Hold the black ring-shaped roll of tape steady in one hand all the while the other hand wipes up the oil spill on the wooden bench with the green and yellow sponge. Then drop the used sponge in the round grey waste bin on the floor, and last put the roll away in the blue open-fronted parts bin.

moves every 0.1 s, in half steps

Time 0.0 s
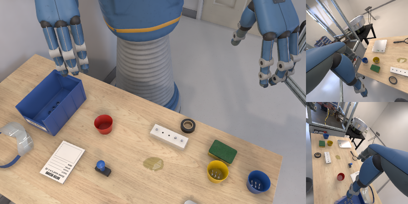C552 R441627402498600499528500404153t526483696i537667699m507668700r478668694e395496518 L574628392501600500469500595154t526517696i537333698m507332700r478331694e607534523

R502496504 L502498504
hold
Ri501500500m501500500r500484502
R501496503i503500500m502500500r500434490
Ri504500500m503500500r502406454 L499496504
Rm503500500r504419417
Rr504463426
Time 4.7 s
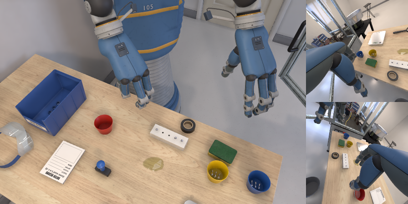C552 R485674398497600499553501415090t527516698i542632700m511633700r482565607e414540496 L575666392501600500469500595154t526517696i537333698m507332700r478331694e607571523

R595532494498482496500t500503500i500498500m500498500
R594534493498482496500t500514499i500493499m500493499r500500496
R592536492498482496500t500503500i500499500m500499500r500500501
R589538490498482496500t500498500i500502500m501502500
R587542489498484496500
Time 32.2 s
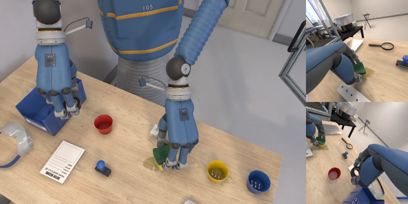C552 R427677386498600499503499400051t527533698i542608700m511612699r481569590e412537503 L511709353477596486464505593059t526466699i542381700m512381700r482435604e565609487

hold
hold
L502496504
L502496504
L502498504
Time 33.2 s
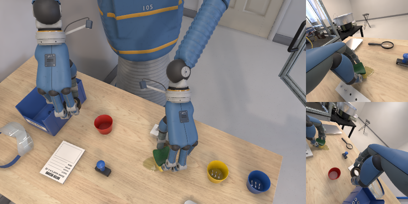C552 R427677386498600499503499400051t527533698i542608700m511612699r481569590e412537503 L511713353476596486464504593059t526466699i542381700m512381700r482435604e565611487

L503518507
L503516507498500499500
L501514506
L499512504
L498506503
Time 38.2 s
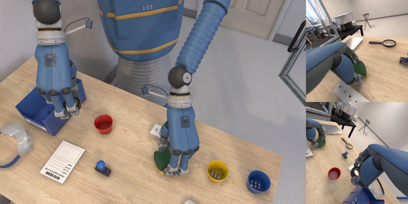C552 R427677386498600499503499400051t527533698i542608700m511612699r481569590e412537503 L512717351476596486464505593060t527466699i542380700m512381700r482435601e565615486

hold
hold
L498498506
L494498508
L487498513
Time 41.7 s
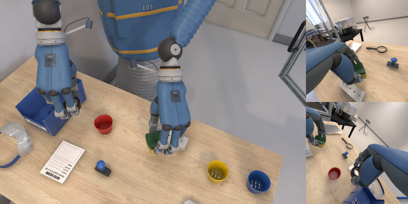C552 R427677386498600499503499400051t527533698i542608700m511612699r481569590e411537502 L505696363476596484464507593059t526466699i542381700m511381700r482435602e566593493

L561474560t500495499r500500502
L557480558
L553482557m500503499
L553484557
L554486560e544476527
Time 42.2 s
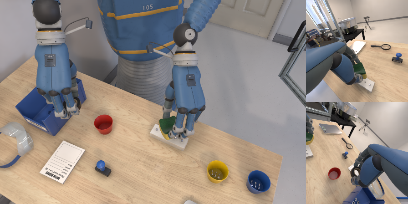C552 R427677386498600499503499400051t527533698i542608700m511612699r481569590e411537502 L518692376476596484464507593059t526466699i542381700m511381700r482435604e579581502

L556490560
L555490561
L555492561
L552492559r500500501
L545494555
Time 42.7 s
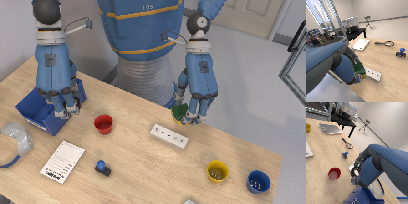C552 R427677386498600499503499400051t527533698i542608700m511612699r481569590e411537502 L530690389476596484464507593059t526466699i542381700m511381700r482435604e590573511

L536498543
L526498532
L515500520
hold
hold
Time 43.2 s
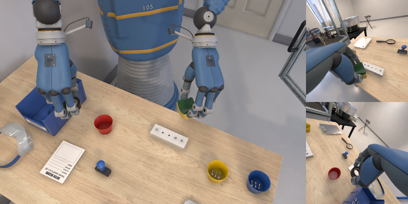C552 R427677386498600499503499400051t527533698i542608700m511612699r481569590e411537502 L535690395476596485464506593059t526466699i542381700m511381700r482435605e595571515

hold
hold
L507496519
L510496538502500501500
L516498566
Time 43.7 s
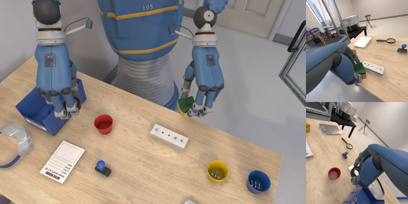C552 R427677386498600499503499400051t527533698i542608700m511612699r481569590e411537502 L536690398476596486464505593059t526466699i542381700m511381700r482435605e596570517

Rt502516498i499490498 L520500586504500501500
L520504603
L523506609507500500500
L519510612
L515512607510502499500
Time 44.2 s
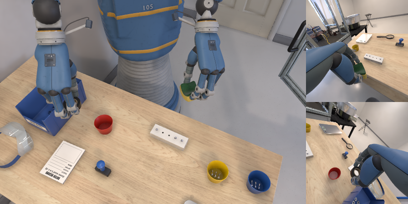C552 R427677386498600499503499400051t527532698i542608700m511611699r481569590e411537502 L540690419476596487464504593059t526466699i542381700m511381700r482435605e605565528

L509518598510502499500e524494528
L505524590511502498500
L498544585511500498500
L496564582511500498500
L494590578511500498500e511544462
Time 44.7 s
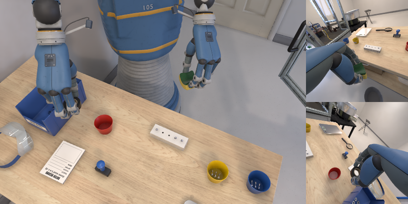C552 R427677386498600499503499400051t527532698i542608700m511611699r481569590e411538502 L540698440477597491464500593059t526466699i542381700m511381700r482435605e610564533

L494606570509502497500
L495614557509502497500
L495614543508502498500e505580431
L495610528508500498500
R501496503 L497606519
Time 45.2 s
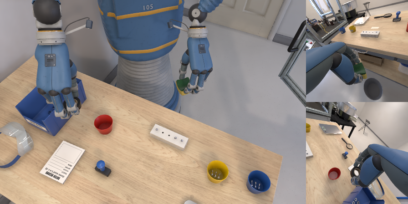C552 R427677386498600499503499400051t527532698i542608700m511611699r481569590e411538502 L539723452479598497464495593059t526466699i542381700m511381700r482435605e612580520

L499600509e507594442
L500598507
L500600507
L500602507
L498602506
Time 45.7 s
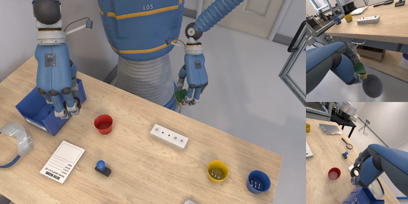C552 R427677386498600499503499400051t527532698i542608700m511611699r481569590e411537502 L538747453480598499464493593059t526466699i542381700m511381700r482435605e613601508

L498602503e502606465
L498602503
L498604506
L498604506
L497606505
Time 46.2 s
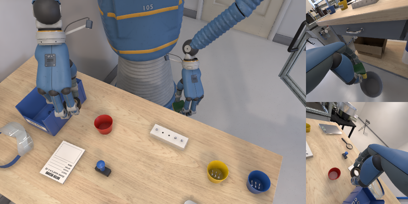C552 R427677386498600499503499400051t527532698i542608700m511611699r481569590e411538502 L537772454479598500464493593059t526466699i542381700m511381700r482435605e611623501

L498608503e491610484
L498608503
Rt502518497m500493498 L499608502
L496608502
L494610501e478608500
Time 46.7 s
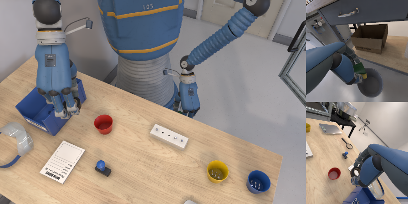C552 R427677386498600499503499400051t527532698i542608700m511611699r481569590e412537502 L536798454479598500465493593059t526466699i542381700m511381700r482435605e608646497

L493610500
L494614498
L492614497
L492614497
L489612498e462608518
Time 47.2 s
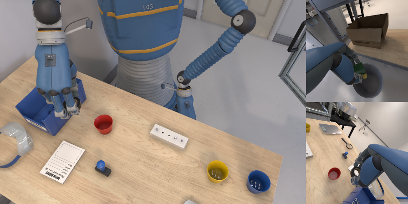C552 R427677386498600499503499400051t527532698i542608700m511611699r481569590e412537502 L534825454479598500465492593059t526466699i542381700m511381700r482435605e600669498

L491604499
L490592501
L492568497
L494548498
L499524497
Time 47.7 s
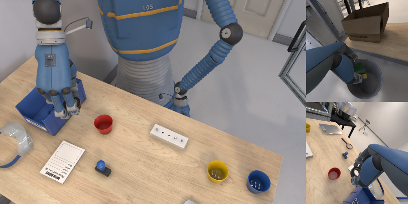C552 R427677386498600499503499400051t527532698i542608700m511611699r481569590e411537502 L531845453479598500465492593059t526466699i542381700m511381700r482435605e592687502

L501508498
hold
hold
hold
hold
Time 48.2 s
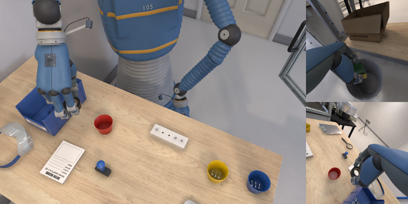C552 R427677386498600499503499400051t527532698i542608700m511611699r481569590e411538502 L531847453479598499464494593059t526466699i542381700m511381700r482435605e591689502

L500496500
L499496497
hold
hold
hold
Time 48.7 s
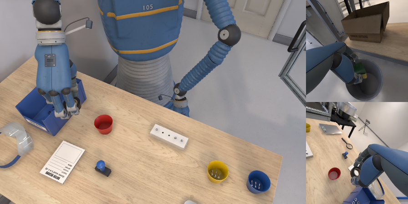C552 R427677386498600499503499400051t527532698i542608700m511611699r481569590e411538502 L531847452479598499464494593059t526466699i542381700m511381700r482435605e591689502

Lt500495499i500501500
Lt500504500i500493501m500495500
Lt500522501i500479501m500480501r500500501
Lt500532500i500472500m500473500
Lt501529499i499475499m500475499r500500501
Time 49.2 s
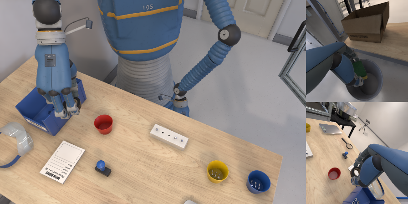C552 R427677386498600499503499400051t527532698i542608700m511611699r481569590e411538502 L531847452479598499464494593098t526486700i542362701m511363701r482435606e591689502

Li499487499
Lt500505499i500496499m500495499
hold
Li500501500
hold
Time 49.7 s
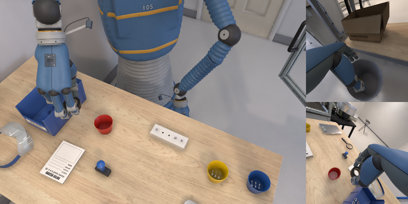C552 R427677386498600499503499400051t527532698i542608700m511611699r481569590e411538502 L531847452479598499464494593126t526501698i542349700m511349699r482435606e591689502

hold
hold
hold
hold
hold
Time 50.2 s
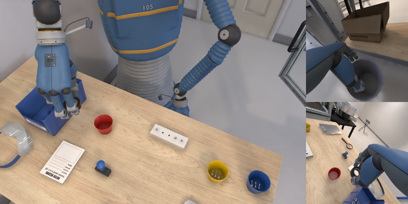C552 R427677386498600499503499400051t527532698i542608700m511611699r481569590e411538502 L531847452479598499464494593125t526501698i542350700m511349699r482435606e591689502

hold
L503484502
L505468503498500499500
L508444503
L509426504498502499500e529446486
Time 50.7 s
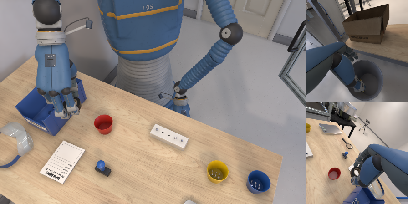C552 R427677386498600499503499400051t527532698i542608700m511611699r481569590e411538502 L532842453480598498464495593125t526501698i542350700m511349699r482435606e593685501

L513408502
L513396502501502498500
L512390503e533408484
L512388503501502498500
L512388503
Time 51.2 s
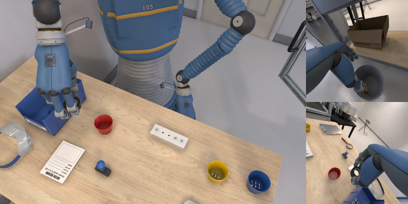C552 R427677386498600499503499400051t527532698i542608700m511611699r481569590e411537502 L535819453481598496464497593125t526501698i541350700m511349699r482435606e602667498

L511388502501502498500e526402491
L513388502502502497500
L511388502
L512388503502502497500e521398502
Re501508488 L511386505
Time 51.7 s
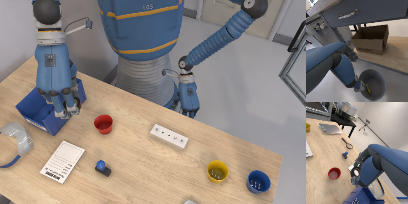C552 R427677386498600499503499400051t527532698i542608700m511611699r481569590e411537502 L537794453483598496465498594125t526501698i541350700m511349699r482435606e607644497

L509384504502504497500
L509388504502504497500
L511386502502504497500
L511386502503502495500
L509386504503502495500e499390523
